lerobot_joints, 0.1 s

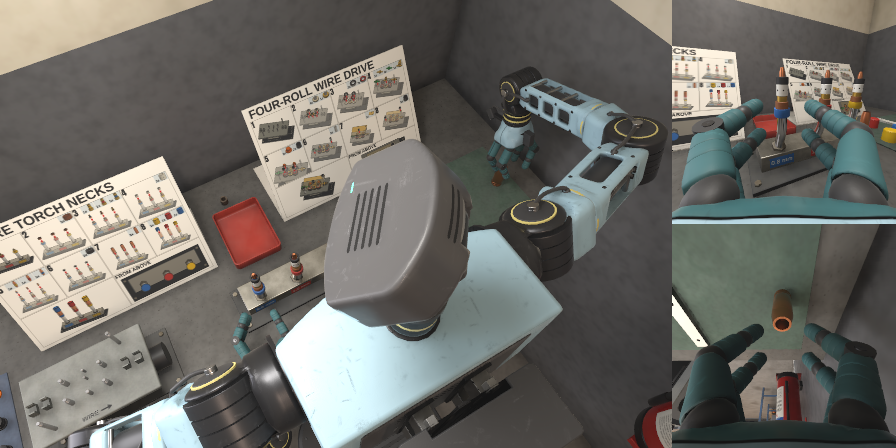R joints 58 82 -80 79 -91 83 -93, 353 -549 90, -26 0 -96, 0 -100 0, 41, tips 18 -29 131, 19 29 131, -19 29 131, -19 -28 131. L joints 29 55 -121 111 -101 -92 -140, 290 150 120, 90 -38 22, -39 -92 0, 42, tips 19 29 131, 19 -30 132, -19 -29 131, -19 29 131. Torso joints 784. Base. Camera -88 165 1079, 45 -23 -86, -49 -87 -2
{"right_j1.pos": 58.3, "right_j2.pos": 81.6, "right_j3.pos": -80.0, "right_j4.pos": 78.8, "right_j5.pos": -91.4, "right_j6.pos": 83.5, "right_j7.pos": -93.1, "right_grip.pos": 37, "right_thumb_x.pos": 18.3, "right_thumb_y.pos": -28.6, "right_thumb_z.pos": 131.2, "right_index_x.pos": 18.6, "right_index_y.pos": 28.7, "right_index_z.pos": 130.9, "right_middle_x.pos": -18.6, "right_middle_y.pos": 29.1, "right_middle_z.pos": 131.0, "right_ring_x.pos": -18.6, "right_ring_y.pos": -28.4, "right_ring_z.pos": 131.4, "left_j1.pos": 29.0, "left_j2.pos": 54.8, "left_j3.pos": -120.6, "left_j4.pos": 110.6, "left_j5.pos": -101.1, "left_j6.pos": -91.6, "left_j7.pos": -140.2, "left_grip.pos": 38, "left_thumb_x.pos": 18.6, "left_thumb_y.pos": 28.8, "left_thumb_z.pos": 131.1, "left_index_x.pos": 18.6, "left_index_y.pos": -29.6, "left_index_z.pos": 131.5, "left_middle_x.pos": -18.6, "left_middle_y.pos": -28.6, "left_middle_z.pos": 131.4, "left_ring_x.pos": -18.6, "left_ring_y.pos": 28.9, "left_ring_z.pos": 131.1, "t1.pos": 783.5, "forward.pos": 0.0, "left.pos": 0.0, "turn_left.pos": 0.0}

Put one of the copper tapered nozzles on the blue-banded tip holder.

{"right_j1.pos": 58.1, "right_j2.pos": 81.7, "right_j3.pos": -80.1, "right_j4.pos": 79.2, "right_j5.pos": -91.5, "right_j6.pos": 82.9, "right_j7.pos": -92.8, "right_grip.pos": 37, "right_thumb_x.pos": 18.3, "right_thumb_y.pos": -28.8, "right_thumb_z.pos": 131.2, "right_index_x.pos": 18.6, "right_index_y.pos": 28.9, "right_index_z.pos": 130.9, "right_middle_x.pos": -18.6, "right_middle_y.pos": 29.3, "right_middle_z.pos": 131.0, "right_ring_x.pos": -18.6, "right_ring_y.pos": -28.6, "right_ring_z.pos": 131.5, "left_j1.pos": 29.0, "left_j2.pos": 54.8, "left_j3.pos": -120.6, "left_j4.pos": 110.5, "left_j5.pos": -101.1, "left_j6.pos": -91.6, "left_j7.pos": -140.2, "left_grip.pos": 38, "left_thumb_x.pos": 18.6, "left_thumb_y.pos": 28.8, "left_thumb_z.pos": 131.1, "left_index_x.pos": 18.6, "left_index_y.pos": -29.2, "left_index_z.pos": 131.5, "left_middle_x.pos": -18.6, "left_middle_y.pos": -28.4, "left_middle_z.pos": 131.1, "left_ring_x.pos": -18.6, "left_ring_y.pos": 29.2, "left_ring_z.pos": 131.1, "t1.pos": 783.6, "forward.pos": -0.1, "left.pos": 0.0, "turn_left.pos": 0.0}
